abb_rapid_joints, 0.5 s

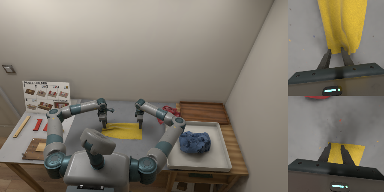R joints 76 33 -84 93 -99 90 -32, 627 -172 16, -5 0 -100, -100 -2 5, 41. L joints 79 30 -89 94 -97 88 -23, 614 134 16, -5 0 -100, -100 -5 5, 41. Torso joints 661. Base. Camera -354 -232 1349, 71 2 -70, 5 -100 2
T_ROB_R: MoveAbsJ [76.2,32.8,-84.2,92.7,-99.4,90.2,-31.9], vmax, fine, tool0;
T_ROB_R: g_MoveTo 41.3;
T_ROB_L: MoveAbsJ [78.9,29.7,-88.8,94.2,-97.4,87.7,-22.7], vmax, fine, tool0;
T_ROB_L: g_MoveTo 41.1;
Set_torso [661.3];
Set_base [0.0,0.0,0.0];

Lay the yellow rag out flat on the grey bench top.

T_ROB_R: MoveAbsJ [76.2,32.3,-84.2,91.3,-99.4,90.2,-32.8], vmax, fine, tool0;
T_ROB_R: g_MoveTo 41.7;
T_ROB_L: MoveAbsJ [78.9,29.2,-88.8,92.7,-97.4,87.7,-23.7], vmax, fine, tool0;
T_ROB_L: g_MoveTo 41.6;
